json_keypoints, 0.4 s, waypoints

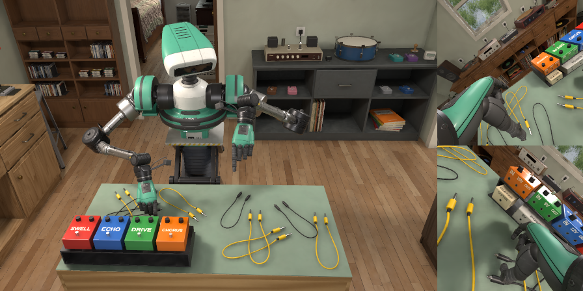R 490 -111 14, -3 8 -100, 97 25 -1, 40, tips 15 9 117, 15 85 118, 6 44 74, -10 40 66, -21 39 60. L 484 213 262, 7 -9 -99, -99 9 -8, 71, tips 15 12 123, 15 -104 124, 6 -44 75, -10 -40 66, -21 -39 60. Base. Camera 1553 226 992, -85 -6 -53, -5 100 -3
{"right": {"points": [493.1, -120.2, 133.7, 460.5, -118.3, 14.4, 518.9, -103.4, 13.9], "thumb": [14.5, 8.9, 117.2], "index": [15.1, 84.6, 117.8], "middle": [6.3, 43.5, 74.5], "ring": [-9.6, 40.3, 66.1], "little": [-21.3, 38.8, 59.8]}, "left": {"points": [474.9, 224.0, 381.1, 438.8, 216.9, 258.2, 529.1, 208.9, 265.8], "thumb": [15.1, 12.3, 123.0], "index": [15.2, -103.7, 124.4], "middle": [6.1, -43.7, 74.7], "ring": [-9.7, -40.1, 66.2], "little": [-21.1, -38.8, 60.0]}, "base": [0.0, 0.0, 0.000]}

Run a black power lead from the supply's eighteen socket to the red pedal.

{"right": {"points": [498.4, -118.2, 118.0, 471.6, -115.2, -1.6, 520.2, -102.8, -1.7], "thumb": [15.8, 16.6, 107.3], "index": [15.7, 77.7, 107.8], "middle": [6.3, 43.5, 73.5], "ring": [-10.6, 40.3, 66.1], "little": [-21.3, 39.8, 59.8]}, "left": {"points": [474.8, 224.0, 381.3, 438.5, 216.9, 258.3, 529.1, 208.9, 265.9], "thumb": [15.0, 12.0, 123.1], "index": [16.0, -105.7, 124.2], "middle": [6.1, -43.7, 74.5], "ring": [-9.8, -40.4, 66.2], "little": [-20.9, -38.8, 60.0]}}
